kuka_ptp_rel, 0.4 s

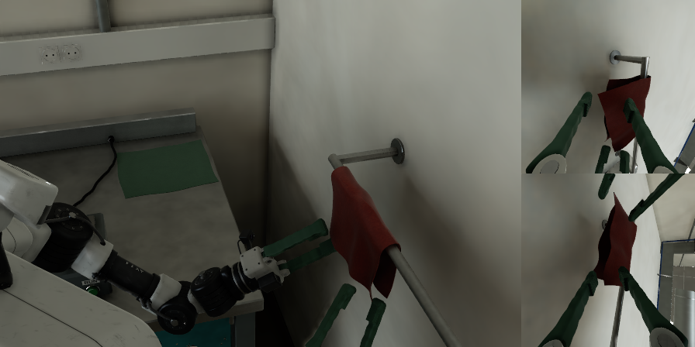R joints 19 24 -32 117 47 26 -133, 540 -298 1126, 74 -8 66, -34 81 48, 43. L joints 90 1 -115 66 66 -3 -38, 658 -179 1120, 51 -69 51, -53 21 82, 65. Torso joints 458. Camera -129 -471 1878, 70 39 -59, 49 -87 2

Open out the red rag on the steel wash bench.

R: PTP_REL {A1 0.86, A2 0.91, A3 0.33, A4 3.53, A5 -0.77, A6 -3.56, A7 -1.90}
L: PTP_REL {A1 1.41, A2 0.58, A3 0.65, A4 2.20, A5 -0.99, A6 -1.09, A7 -0.71}
